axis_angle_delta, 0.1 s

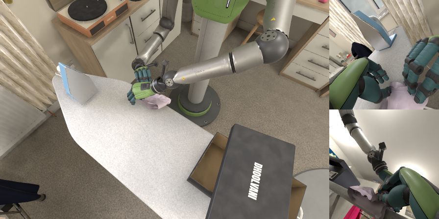R 524 -108 900, 67 73 -17, 6 17 98, 0, tips 15 39 125, 22 51 126, 4 48 126, -13 47 121, -28 49 110. L 608 -122 900, 15 -27 -95, -50 81 -31, 16, tips 15 -31 124, 21 -62 125, 4 -63 125, -12 -63 122, -28 -65 109. Camera 900 217 1588, -39 -25 -89, -51 86 -2

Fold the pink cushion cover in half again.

right position: 0.1 -0.1 0.0; thumb: 0.1 1.7 -0.6; index: -0.2 -1.1 -0.4; middle: 0.1 -0.5 -0.3; ring: 0.0 0.0 0.0; little: 0.0 0.1 0.0
left position: 0.0 0.1 -0.3; rotation: 0.82 -0.57 0.05 0.1; gripper: 1.9; thumb: -0.2 0.3 0.1; index: 0.0 0.0 0.0; ring: 0.0 0.1 0.0
